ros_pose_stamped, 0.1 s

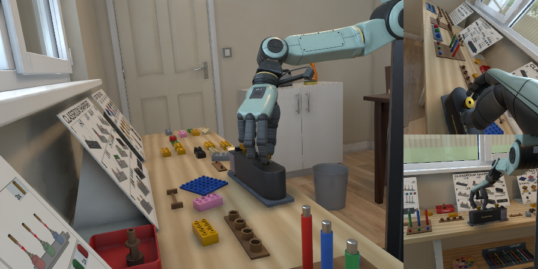R 505 -51 109, 0 0 -100, 87 49 0, 42, tips 20 25 149, 31 87 150, 8 87 150, -13 48 80. Base. Camera 955 542 325, -42 -88 -21, -89 45 -9
pose: {position: {x: 0.5047, y: -0.0508, z: 0.1093}, orientation: {x: -0.505, y: -0.863, z: -0.002, w: 0.001}}
gripper: {position: 0.0422}
thumb: {thumb_x: 0.0195, thumb_y: 0.0254, thumb_z: 0.1487}
index: {index_x: 0.0306, index_y: 0.0868, index_z: 0.1503}
middle: {middle_x: 0.0082, middle_y: 0.0865, middle_z: 0.1499}
ring: {ring_x: -0.0134, ring_y: 0.0482, ring_z: 0.0799}
base: {forward: 0.0000, left: 0.0000, turn_left: 0.000}

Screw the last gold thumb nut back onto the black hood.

pose: {position: {x: 0.5050, y: -0.0502, z: 0.1092}, orientation: {x: -0.505, y: -0.863, z: -0.002, w: 0.001}}
gripper: {position: 0.0391}
thumb: {thumb_x: 0.0196, thumb_y: 0.0275, thumb_z: 0.1488}
index: {index_x: 0.0306, index_y: 0.0833, index_z: 0.1503}
middle: {middle_x: 0.0082, middle_y: 0.0845, middle_z: 0.1499}
ring: {ring_x: -0.0134, ring_y: 0.0484, ring_z: 0.0793}
base: {forward: 0.0001, left: 0.0000, turn_left: 0.001}
